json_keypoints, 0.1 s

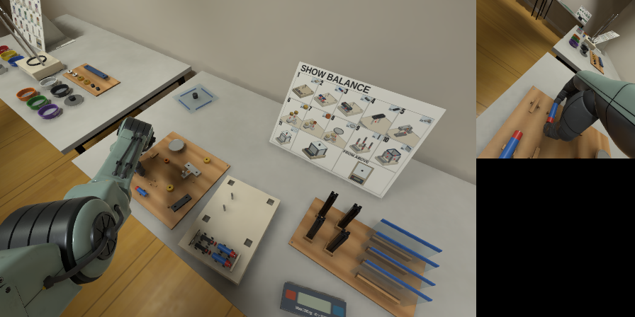R 316 661 22, 0 0 -100, -28 96 0, 30, tips 19 22 149, 20 90 150, 8 52 90, -14 49 80. Base. Camera 347 68 661, 34 50 -79, 80 -60 -3
{"arm": {"points": [315.6, 661.3, 141.7, 322.8, 637.4, 21.7, 308.7, 685.1, 21.7], "thumb": [19.4, 22.3, 148.8], "index": [19.6, 89.7, 149.8], "middle": [7.7, 52.5, 89.7], "ring": [-13.6, 48.5, 79.9]}, "base": [0.0, 0.0, 0.000]}

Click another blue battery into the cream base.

{"arm": {"points": [315.7, 661.4, 141.5, 320.6, 645.0, 21.5, 310.9, 677.6, 21.5], "thumb": [20.4, 29.3, 147.8], "index": [20.6, 82.5, 148.9], "middle": [7.7, 52.5, 85.7], "ring": [-13.6, 48.5, 75.9]}}
